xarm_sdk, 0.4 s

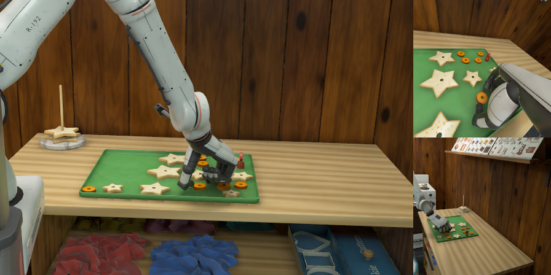R 419 -481 9, 21 18 -96, 57 -82 -3, 27, tips 24 33 155, 23 101 156, 9 62 105, -14 57 94, -30 56 85. Base. Camera -947 -254 573, 94 -17 -29, -17 -99 3
arm.set_servo_cartesian([418.9, -480.8, 8.9, -178.2, -15.9, 34.0])
arm.set_gripper_position(169)
arm.move_thumb(23.6, 33.0, 155.0)
arm.move_index(23.5, 100.6, 156.4)
arm.move_middle(8.8, 62.2, 105.2)
arm.move_ring(-14.0, 56.8, 94.1)
arm.move_little(-30.4, 55.5, 84.8)
base.move(0.0, 0.0, 0.0)

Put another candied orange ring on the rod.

arm.set_servo_cartesian([418.2, -481.1, 1.6, -178.2, -15.4, 34.0])
arm.set_gripper_position(167)
arm.move_thumb(23.6, 33.1, 154.9)
arm.move_index(23.5, 100.7, 156.4)
arm.move_middle(8.8, 62.2, 105.3)
arm.move_ring(-14.0, 56.8, 94.3)
arm.move_little(-30.0, 55.5, 85.1)
base.move(-0.2, 0.0, 0.0)
